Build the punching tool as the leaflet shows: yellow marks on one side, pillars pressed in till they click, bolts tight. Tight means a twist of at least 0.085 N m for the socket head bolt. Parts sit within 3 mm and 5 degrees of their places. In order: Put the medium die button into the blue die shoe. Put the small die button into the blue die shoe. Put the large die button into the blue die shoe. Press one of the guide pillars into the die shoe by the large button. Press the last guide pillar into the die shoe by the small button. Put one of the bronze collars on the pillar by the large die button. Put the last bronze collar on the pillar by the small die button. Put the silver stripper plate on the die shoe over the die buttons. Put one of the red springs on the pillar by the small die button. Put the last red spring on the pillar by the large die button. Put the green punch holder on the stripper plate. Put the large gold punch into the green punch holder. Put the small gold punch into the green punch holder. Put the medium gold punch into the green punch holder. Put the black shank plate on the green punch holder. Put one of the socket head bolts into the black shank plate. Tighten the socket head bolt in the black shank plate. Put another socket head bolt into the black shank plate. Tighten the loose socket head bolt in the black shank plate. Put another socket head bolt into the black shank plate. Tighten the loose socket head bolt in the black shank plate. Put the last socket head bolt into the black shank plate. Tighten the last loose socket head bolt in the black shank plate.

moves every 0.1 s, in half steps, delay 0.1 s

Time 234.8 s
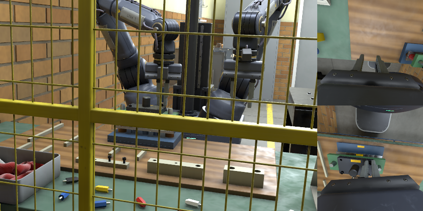C511 R506560559500600500596500474008e451476609 L563553532500600500404500526036e598468596

R500500502500618500500
R500500502500618500500
R500500502500620500500
R500500502500616500500
R500500502500616500500
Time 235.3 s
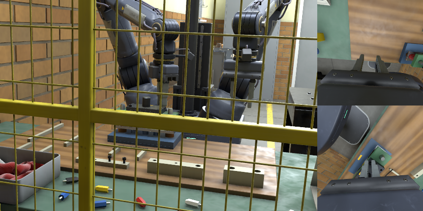C511 R506560559500600500526500403008e457472612 L563553532500600500404500526036e598468596

R500500502500616500500
R500500502500618500500
R500500502500620500500
R500500502500618500500
R500500502500616500500
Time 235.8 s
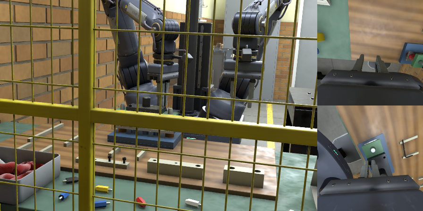C511 R506560559500600500430500429008e462469616 L563553532500600500404500526036e598468596

R500500502500618500500
R500500502500616500500
R500500502500618500500
R500500502500618500500
R500500502500618500500
